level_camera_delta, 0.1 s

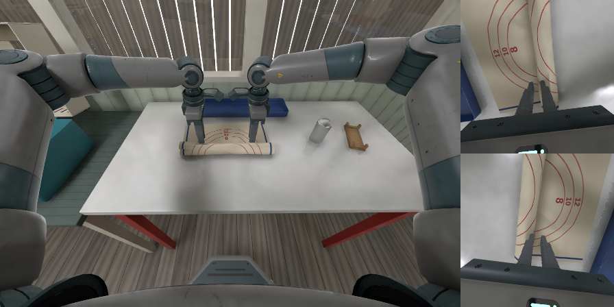R 91 442 474, 0 100 0, 0 0 100, 18. L -119 441 468, 0 100 0, 1 0 -100, 18. Base. Head 0 49. Camera 1333, 0 76 66, 100 0 0

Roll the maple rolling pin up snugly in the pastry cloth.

R500488498501499500500 L499487499500500499500 B500500500
